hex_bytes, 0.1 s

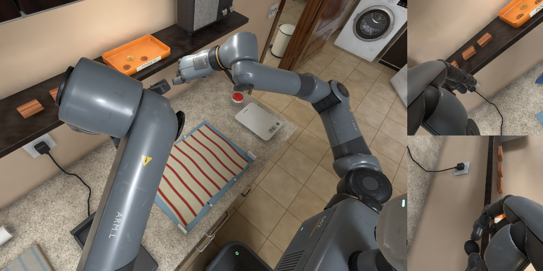R -13 472 551, -24 79 57, -94 -5 -33, 8, tips 17 28 108, 25 62 109, 6 44 68, -13 41 61. L -164 378 256, 0 100 0, 73 0 -68, 96, tips 17 13 122, 29 -106 124, 6 -107 125, -18 -107 121. Camera 901, 8 82 57, 100 -9 0

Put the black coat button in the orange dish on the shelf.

7038637D47DC7757C3F54800800800800800800800800800800800800800800800800800800000800800800800800800800800800800800800
